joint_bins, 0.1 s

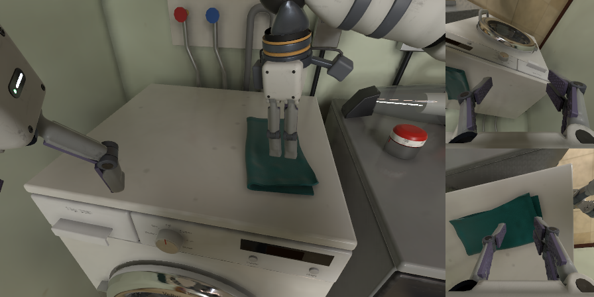R joints 146 63 75 109 -75 -110 11, 360 -334 939, -4 -18 -98, -57 81 -12, 52. L joints 138 20 105 111 -76 -96 76, 343 1 1010, 32 -13 -94, 35 94 -1, 99. Torso joints 391. Camera 130 -48 1167, 68 -44 -59, -55 -84 0

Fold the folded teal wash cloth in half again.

135 123 120 134 133 130 122 110 128 128 128 128 128 128 128 210 128
